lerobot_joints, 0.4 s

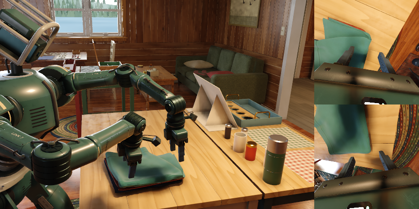R joints 85 27 -87 95 -78 78 -143, 430 -17 924, -18 30 -94, 46 -82 -35, 70. L joints 101 10 -114 58 104 -80 -106, 594 104 930, 6 12 -99, 49 -87 -8, 70. Torso joints 367. Base. Camera 665 -904 1462, -14 94 -31, 99 15 1
{"right_j1.pos": 84.5, "right_j2.pos": 26.6, "right_j3.pos": -87.2, "right_j4.pos": 94.6, "right_j5.pos": -78.2, "right_j6.pos": 78.3, "right_j7.pos": -143.2, "right_grip.pos": 64, "left_j1.pos": 100.8, "left_j2.pos": 10.3, "left_j3.pos": -113.6, "left_j4.pos": 57.9, "left_j5.pos": 103.5, "left_j6.pos": -80.5, "left_j7.pos": -106.3, "left_grip.pos": 64, "t1.pos": 367.4, "forward.pos": 0.0, "left.pos": 0.0, "turn_left.pos": 0.0}

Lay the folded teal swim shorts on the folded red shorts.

{"right_j1.pos": 90.2, "right_j2.pos": 23.7, "right_j3.pos": -88.5, "right_j4.pos": 98.0, "right_j5.pos": -78.1, "right_j6.pos": 80.7, "right_j7.pos": -135.9, "right_grip.pos": 74, "left_j1.pos": 106.7, "left_j2.pos": 22.3, "left_j3.pos": -114.3, "left_j4.pos": 73.3, "left_j5.pos": 104.7, "left_j6.pos": -80.5, "left_j7.pos": -104.1, "left_grip.pos": 74, "t1.pos": 366.9, "forward.pos": -0.1, "left.pos": 0.0, "turn_left.pos": 0.0}
